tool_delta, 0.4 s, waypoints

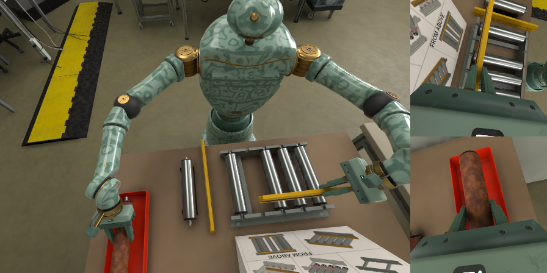R -296 704 16, 6 80 -60, -99 -1 -11, 49. L 348 572 139, -59 81 -6, -10 0 99, 11. Base. Camera 1583, -2 87 50, 100 2 0

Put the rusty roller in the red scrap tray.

R474501528500500500471 L500500499500500500489
